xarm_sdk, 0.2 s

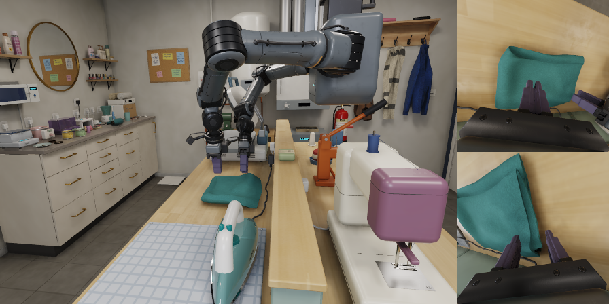R 362 -119 48, -1 44 -90, 0 -90 -44, 51. L 435 104 121, 0 -25 -97, 0 -97 25, 4. Base. Camera 210 1111 452, 17 -95 -25, -99 -17 -3
right.set_servo_cartesian([361.8, -118.6, 48.0, -153.9, 0.5, 0.2])
right.set_gripper_position(461)
left.set_servo_cartesian([435.0, 103.5, 121.2, 165.4, 0.0, 0.1])
left.set_gripper_position(39)
base.move(0.0, 0.0, 0.0)

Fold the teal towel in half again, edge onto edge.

right.set_servo_cartesian([362.4, -114.5, 33.7, -153.9, 0.4, 0.1])
right.set_gripper_position(416)
left.set_servo_cartesian([435.1, 103.4, 121.3, 165.4, 0.0, 0.1])
left.set_gripper_position(65)
base.move(0.0, 0.2, 0.0)
